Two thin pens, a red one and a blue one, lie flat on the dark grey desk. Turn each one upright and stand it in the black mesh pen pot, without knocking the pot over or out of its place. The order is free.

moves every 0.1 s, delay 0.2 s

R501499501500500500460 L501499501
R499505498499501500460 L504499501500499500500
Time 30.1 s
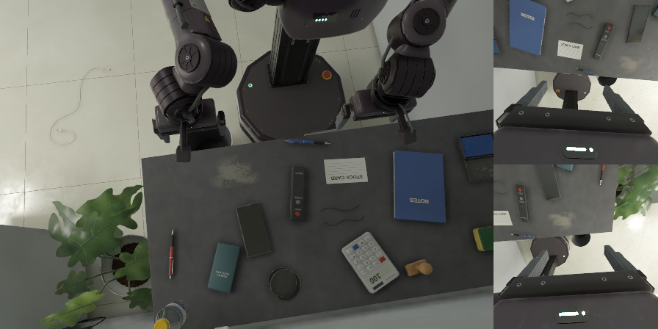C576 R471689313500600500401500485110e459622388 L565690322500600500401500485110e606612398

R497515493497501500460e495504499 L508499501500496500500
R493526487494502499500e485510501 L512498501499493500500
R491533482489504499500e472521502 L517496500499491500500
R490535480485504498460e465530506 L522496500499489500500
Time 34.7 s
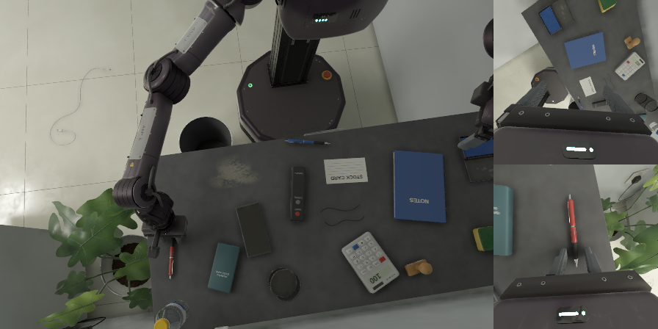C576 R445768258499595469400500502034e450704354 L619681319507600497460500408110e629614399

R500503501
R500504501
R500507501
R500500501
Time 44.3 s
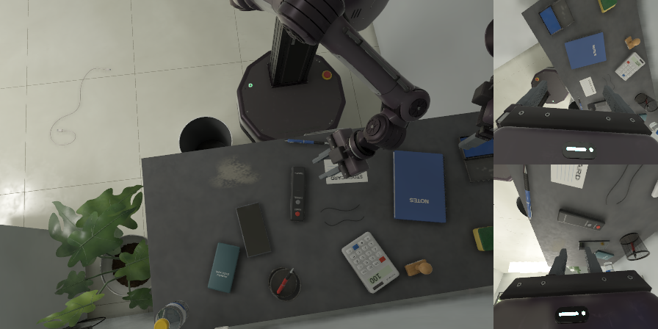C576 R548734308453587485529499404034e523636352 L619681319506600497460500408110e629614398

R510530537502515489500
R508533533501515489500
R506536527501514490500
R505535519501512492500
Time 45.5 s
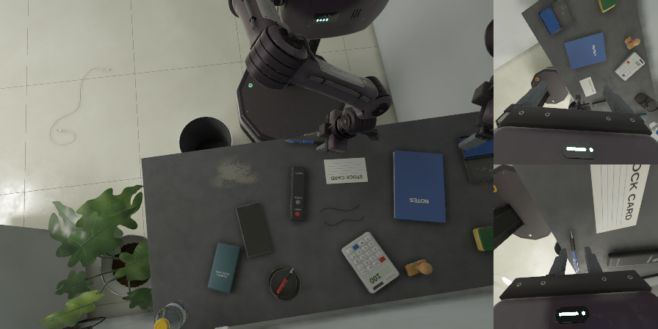C576 R555763332476597502491500400034e511651339 L619682319506600497460500408110e629614398

hold
R499500500
R498500500
hold
hold
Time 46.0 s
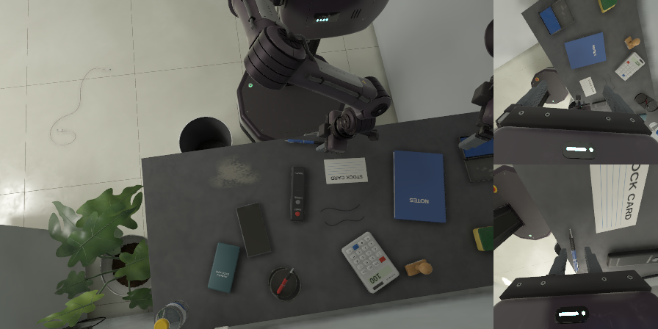C576 R554763332476597502491500400034e511651339 L619682319506600497460500408110e629614398

hold
R500501501
R500503502
R501504503
R501504503500499500500
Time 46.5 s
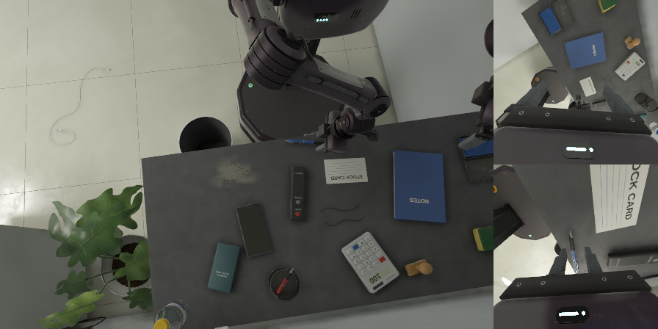C576 R554763332476597502491500400034e511651339 L619682319507600497460500408110e629614398

R501504503
R500504502
R499504502
R499504501
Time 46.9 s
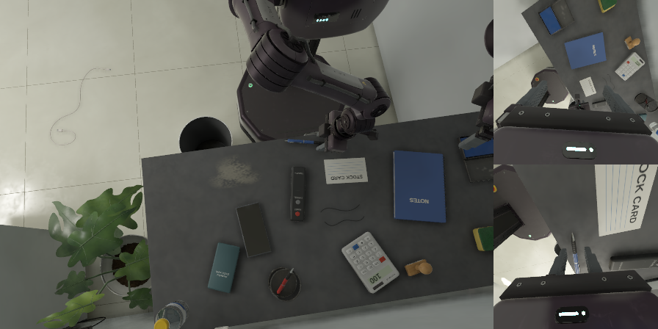C576 R555766333476597502492500400034e513653338 L619682319506600497460500408110e629614398

R499505501
R499505501
R499504501
R500504501
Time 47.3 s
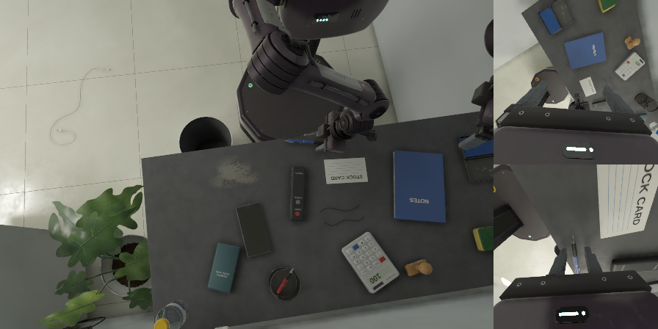C576 R555768333476597502492500400034e513654338 L619682319507600497460500408110e629614398

R500504501
R499504501
R499505501
R499500501
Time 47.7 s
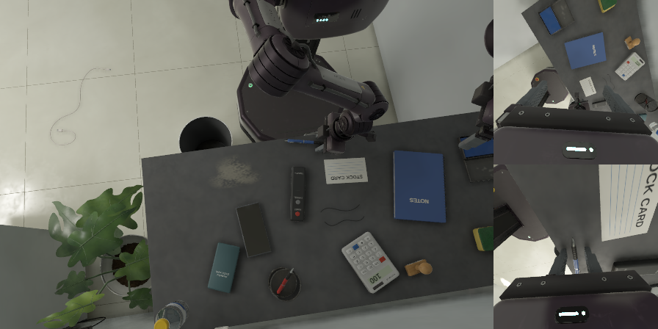C576 R555769333476597502492500400034e514655338 L619681319507600497460500408110e629614398

hold
hold
hold
hold
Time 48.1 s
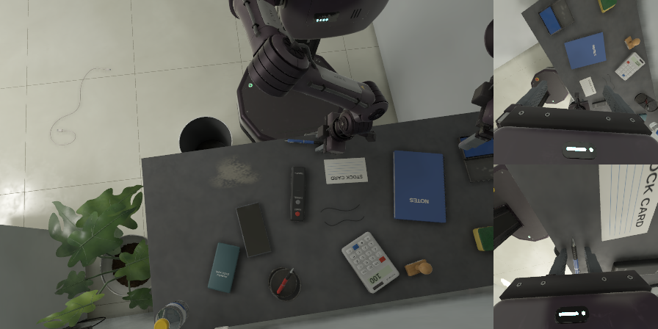C576 R555769333476597502492500400034e513655338 L619682319506600497460500408110e629614398

hold
R499500501500500500466
hold
hold
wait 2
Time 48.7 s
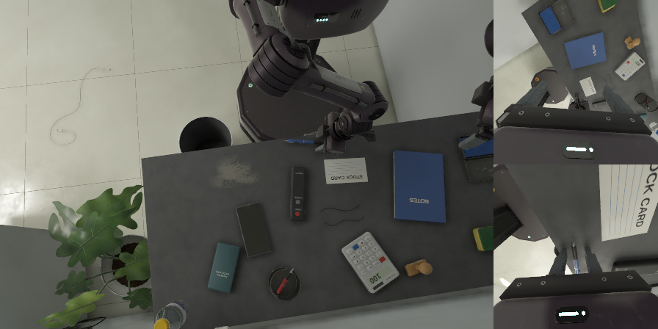C576 R555769333476597502492500400026e513655338 L619682319506600497460500408110e629614398

hold
R499499500
R499492500
R499481499
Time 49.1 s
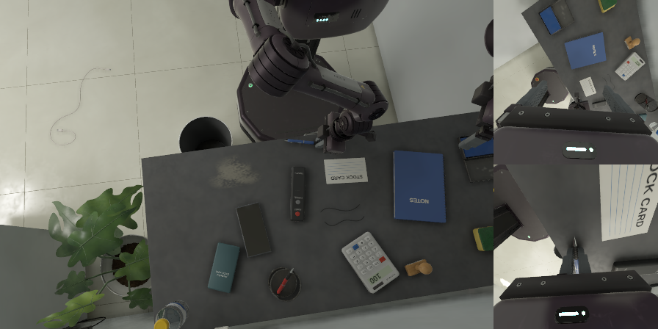C576 R555769333476597502492500400009e513655338 L619682319506600497460500408110e629614398

R498470496499501497500
R497462491499503492500
R495458484499505488500e458478508
R494458478499505486500
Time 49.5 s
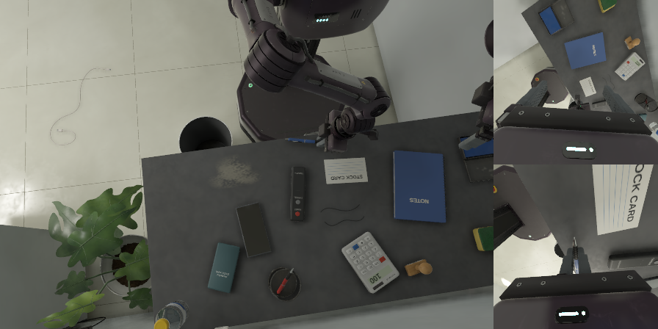C576 R555760331479598501491499400009e505648339 L619682319506600497460500408110e629614398

R493460473498505486500
R492462470497506485500
R492465466497506484500
R491468464496506484500
